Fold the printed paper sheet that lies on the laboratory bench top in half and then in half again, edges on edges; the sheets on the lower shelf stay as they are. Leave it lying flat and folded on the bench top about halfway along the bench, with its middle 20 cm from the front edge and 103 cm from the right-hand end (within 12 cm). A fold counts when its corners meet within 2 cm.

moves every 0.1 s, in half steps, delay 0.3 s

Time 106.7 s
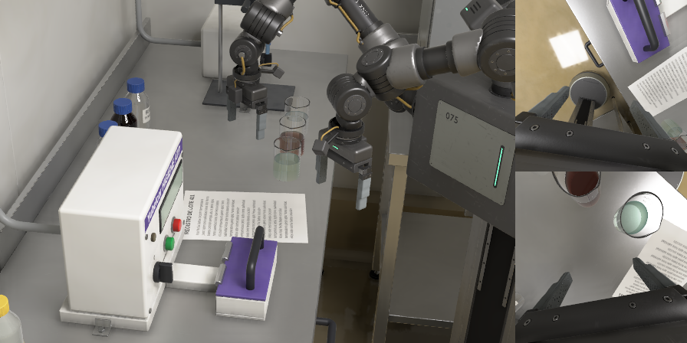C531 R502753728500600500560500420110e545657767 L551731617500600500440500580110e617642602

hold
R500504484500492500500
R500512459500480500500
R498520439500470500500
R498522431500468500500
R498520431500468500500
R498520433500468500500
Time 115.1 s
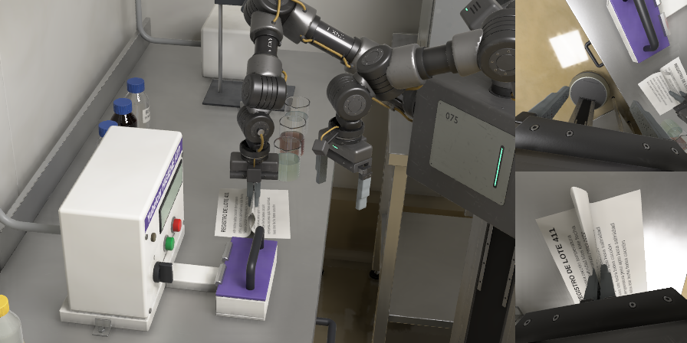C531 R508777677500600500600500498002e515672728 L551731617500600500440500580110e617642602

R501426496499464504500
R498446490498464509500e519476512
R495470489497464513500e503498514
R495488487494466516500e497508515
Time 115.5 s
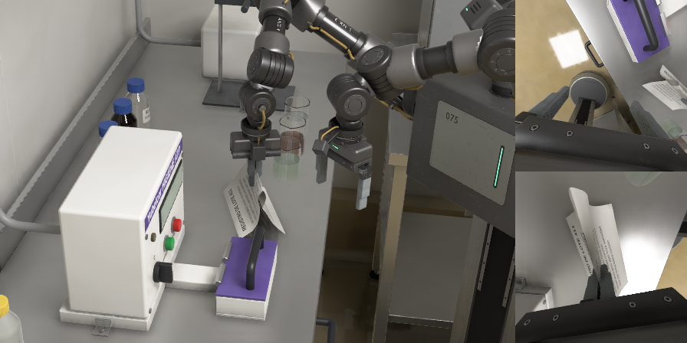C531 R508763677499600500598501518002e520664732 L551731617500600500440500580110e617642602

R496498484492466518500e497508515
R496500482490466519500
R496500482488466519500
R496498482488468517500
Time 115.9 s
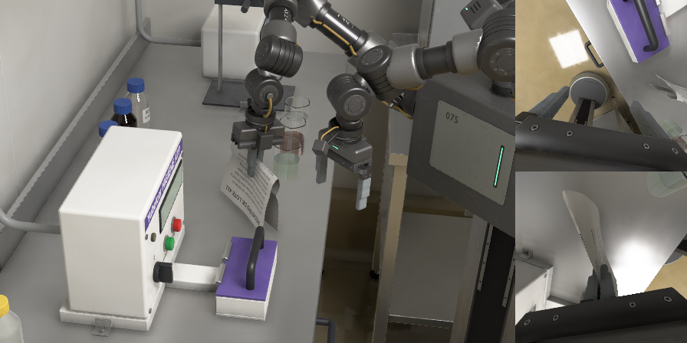C531 R507755675490599495589511544002e522662734 L551731617500600500440500580110e617642602

R496500484485466516500
R496500484485466516500
R494500485483466516500
R496498482483466514500
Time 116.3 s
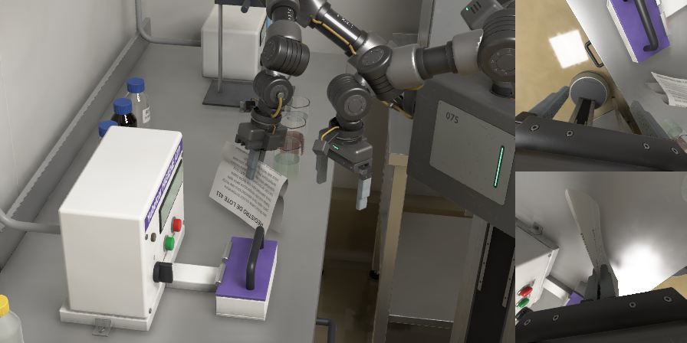C531 R506755671480597484574526562002e522663738 L551731617500600500440500580110e617642602

R496498482482466512500e501532547
R496500482482466512500
R496500482482466510500
R494500485481468509500
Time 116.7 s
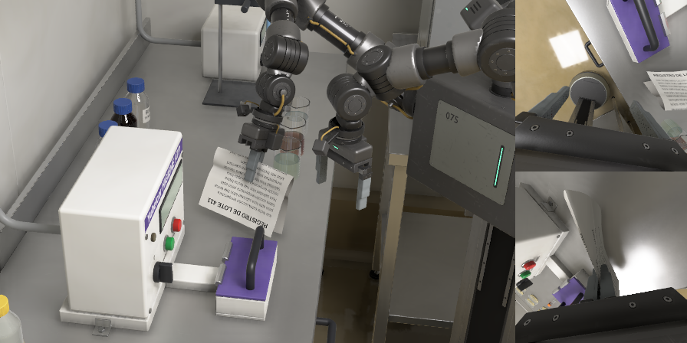C531 R505755668476592468554540574002e522669747 L551731617500600500440500580110e617642602

R494500485480468509500
R496500484479466507500
R496500482479466507500
R496498482479466505500
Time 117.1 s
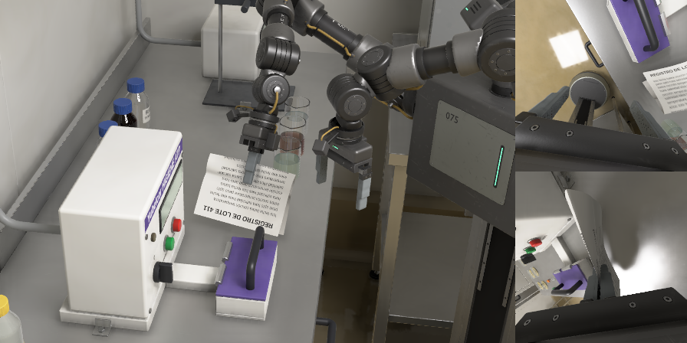C531 R504755665479585451533553578002e522677756 L551731617500600500440500580110e617642602

R496500482478466503500
R496498484478466503500
R497500488484474502500
R499498494
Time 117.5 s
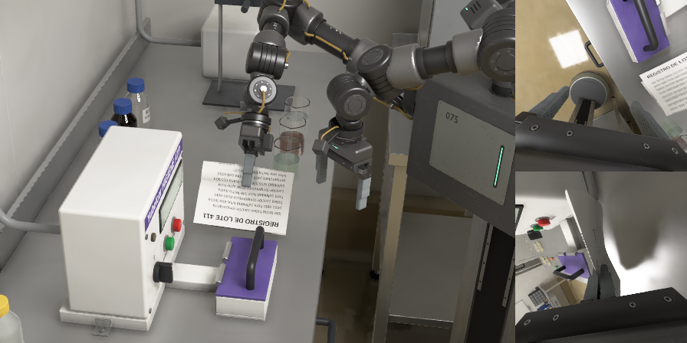C531 R503755661490576436512565575002e522687765 L551731617500600500440500580110e617642602

hold
hold
hold
hold
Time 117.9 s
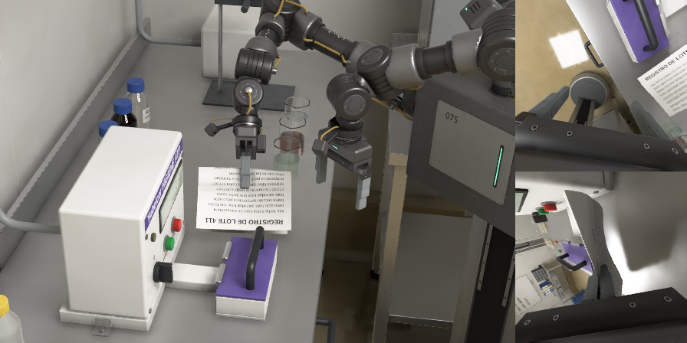C531 R503755659499570428501572570002e522693768 L551731618500600500440500580110e617642602

R500522510
R501542520
R500554527
R501552529
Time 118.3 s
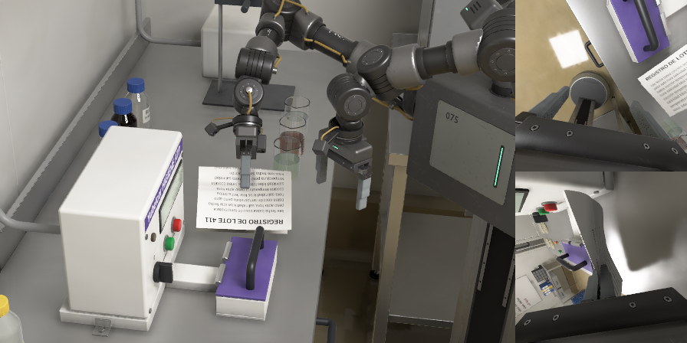C531 R503755659499570428501572570002e522693768 L551731617500600500440500580110e617642602

R502548526
R502544524
R501540522
R499536523
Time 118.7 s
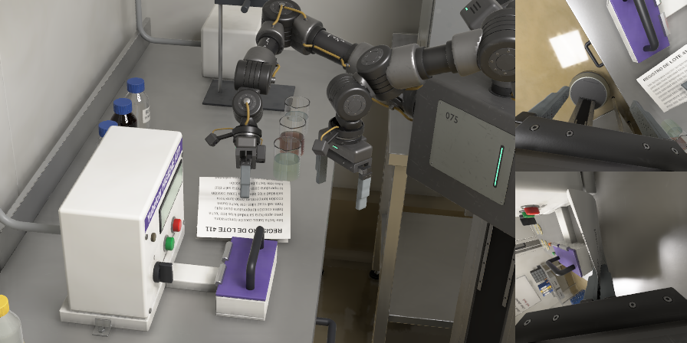C531 R503766665499570428501572570002e523699771 L551731617500600500440500580110e617642602

R501534522
R501530522500500500523
R502516516510500500500
R500500510520500499540
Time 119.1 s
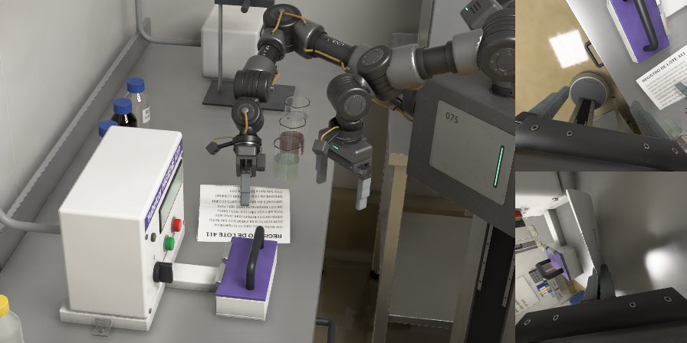C531 R503774669499570428501572570002e525704774 L551731617500600500440500580110e617642602

R501490504527498500536
R500490502531500501539
R501490504535500500500
R501488506539500499523
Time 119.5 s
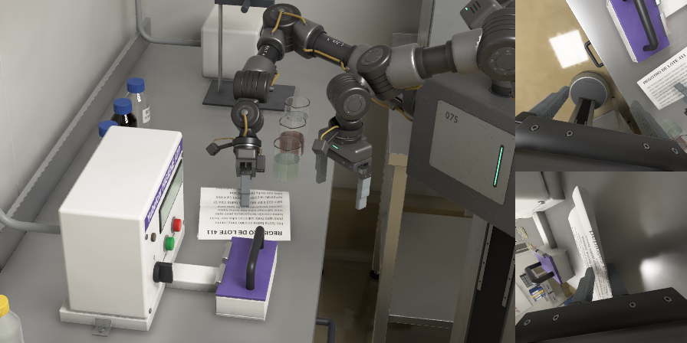C531 R503776672499575434501566575033e525703774 L551731618500600500440500580110e617642602

R499484506539500499500
R499476506539502501503
R500466510537506499500
R501456514533512498500
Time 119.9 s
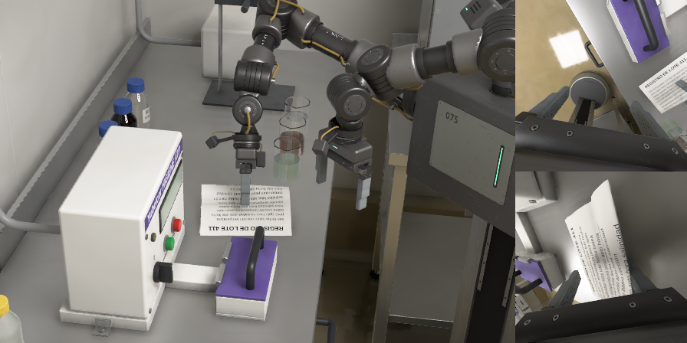C531 R503774674500589455501545589077e520690763 L551731618500600500440500580110e617642602

R501456514526516498500
R501462514522522499504
R500476508516530498500e505472470
R499486504510536498500e502488481
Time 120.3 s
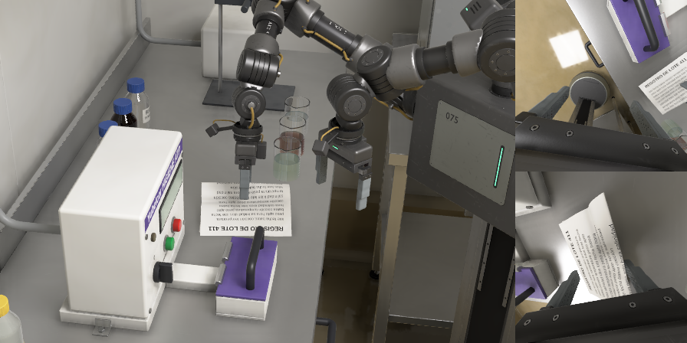C531 R503768675499597475506525597080e519675748 L551731617500600500440500580110e617642602

R500494502505538497500
R500494502504540499505
R500494502504540499500
R500494502504540499503
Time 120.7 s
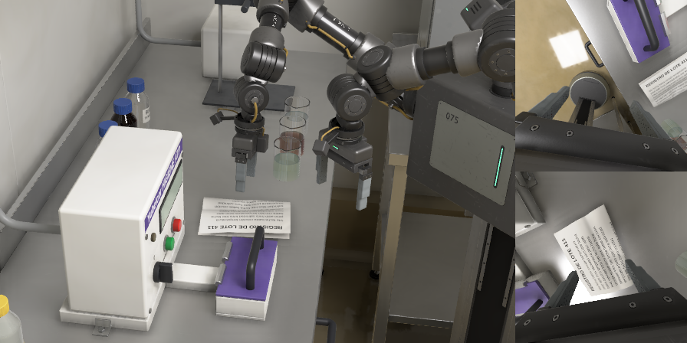C531 R503762677496599488529513595084e520668742 L551731617500600500440500580110e617642602

R500496502503540497500
R500496502503540497503
R500496502503540497500
R500494502503540497503
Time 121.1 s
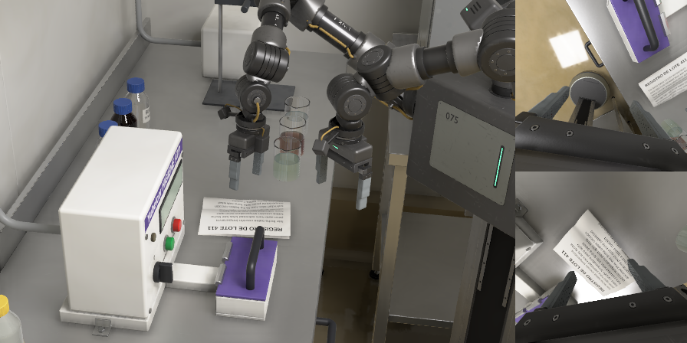C531 R503761678494599491551511585092e520666739 L551731617500600500440500580110e617642602

R500494502503540497500
R500494502501540498503
R500496502501540496500
R500496502501542496503
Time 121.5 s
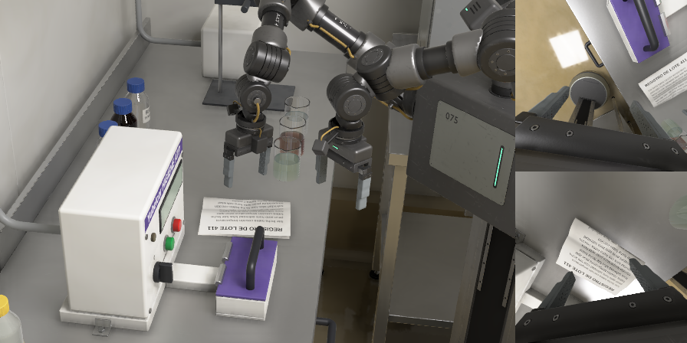C531 R503760678494600495576507565098e521665737 L551731617500600500440500580110e617642602

R500496502503542495500
R500494502503540497503e496502493
R502494501501540496500
R500496502501540496503
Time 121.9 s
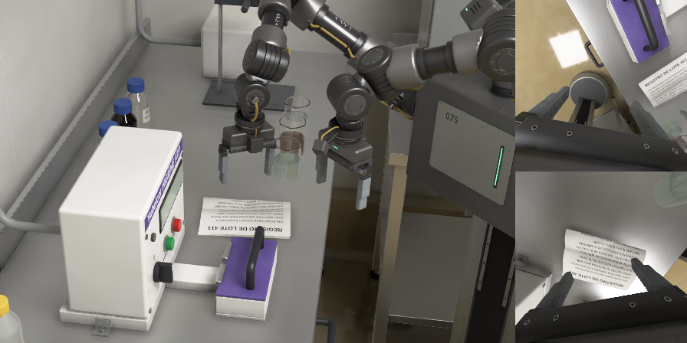C531 R503759679496600498591505540104e521664735 L551731617500600500440500580110e617642602

R500496502501540496500
R500496500501538496500
R500496500500524498500
R500498500
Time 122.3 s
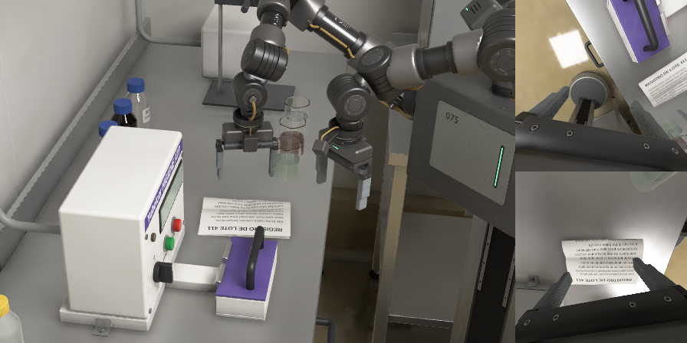C531 R503758679499600500599501513110e520665735 L551731617500600500440500580110e617642602

hold
hold
R504534509500500500500
R507566519
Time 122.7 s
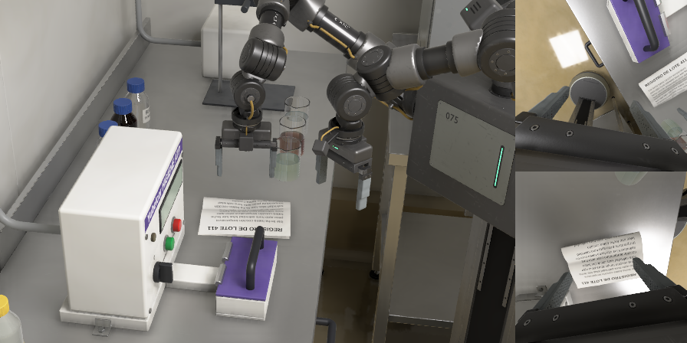C531 R503758679500600500600500499110e520665735 L551731617500600500440500580110e617642602

R508582525500502500500
R506576523
R504562516
R504544507
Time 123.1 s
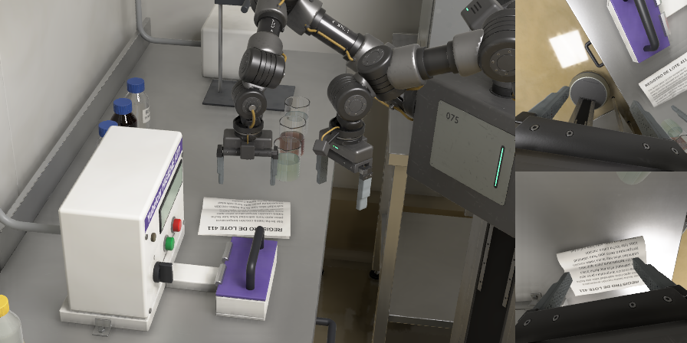C531 R504764681500600500600500499110e518668735 L551731617500600500440500580110e617642602

R502532501500500500500
R502530500
R500528500
R500526500e489522498
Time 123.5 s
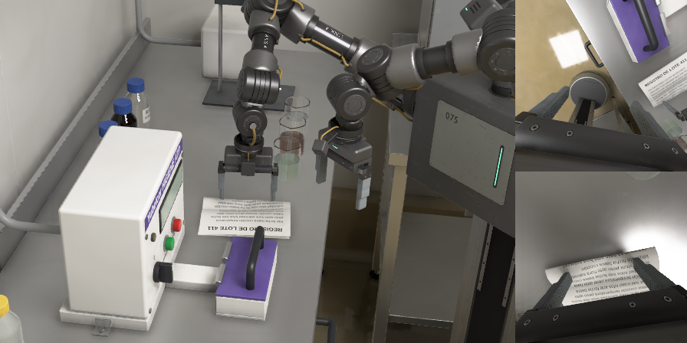C531 R504777684500600500600500498110e515675736 L551731618500600500440500580110e617642602

R500516500
R500510502
hold
hold
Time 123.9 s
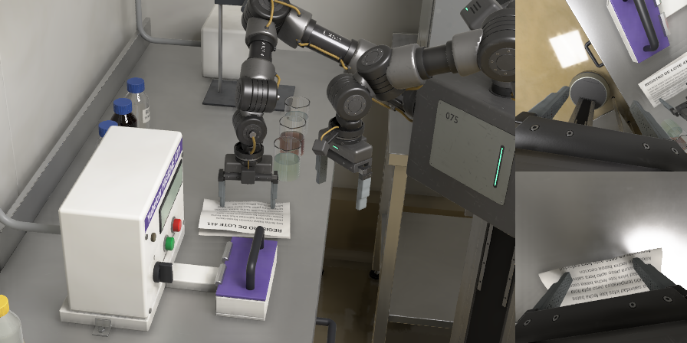C531 R504783684500600500600500498110e513679735 L551731617500600500440500580110e617642602

hold
hold
hold
hold
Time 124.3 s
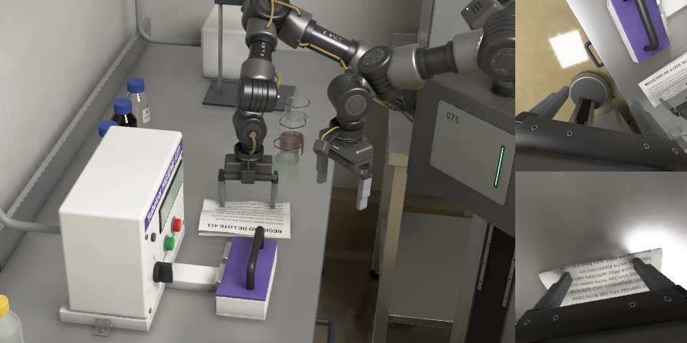C531 R504783684500600500600500498110e512679735 L551731617500600500440500580110e617642602

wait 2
R500484498
R500462492
R499460469
R498476449
R498496441
R497510445
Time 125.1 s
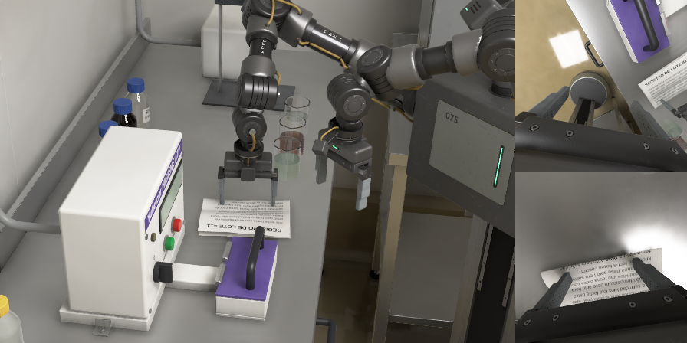C531 R504779684500600500600500498110e514677735 L551731617500600500440500580110e617642602

R498524467
R497532488
R500536500
R500534500
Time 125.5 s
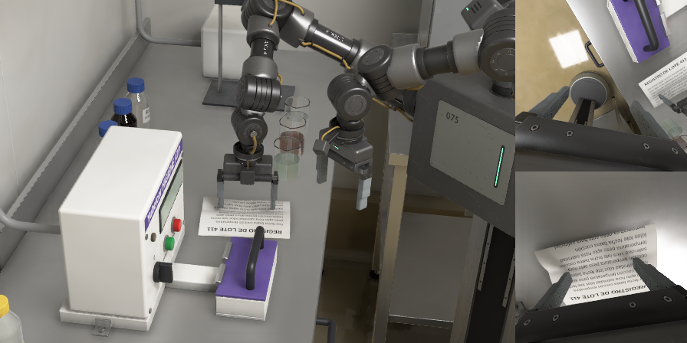C531 R504777673500600500600500498110e513675725 L551731617500600500440500580110e617642602

R502522500
hold
hold
hold
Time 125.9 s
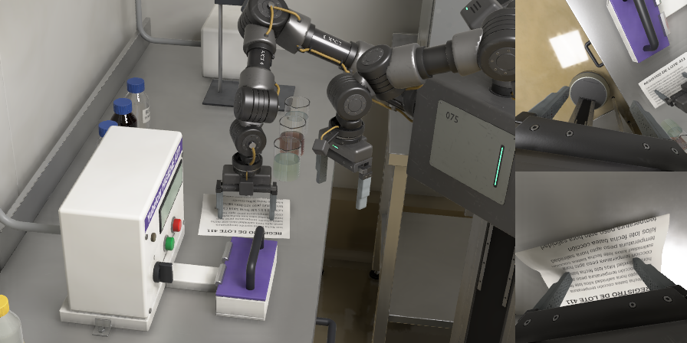C531 R504783672500600500600500498110e511678722 L551731618500600500440500580110e617642602

hold
R499522502500500500490
R499522502500500500490
R499522502500502500490
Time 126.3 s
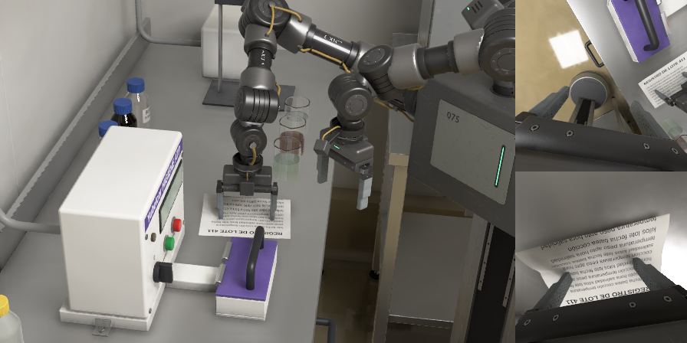C531 R504783671500600500600500498110e511678722 L552731618500600500440500580110e617642602

R499522502502502500490
R497522503502500500490
R497522503500500500490
R499522502500500500490
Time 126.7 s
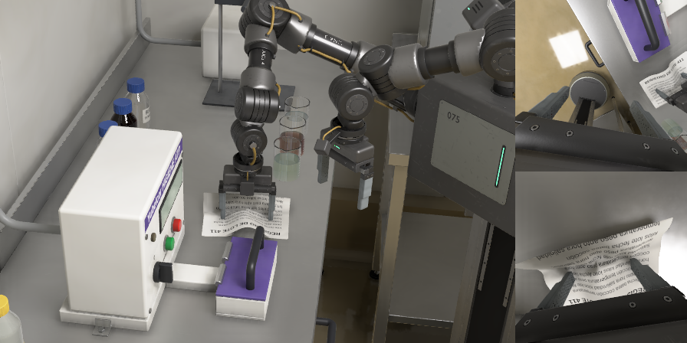C531 R504783671500600500600500498101e511678722 L552731617500600500440500580110e617642602

R499522502500500500490
R497522505500500500490
R497522505500502500490
R497522505502502500490
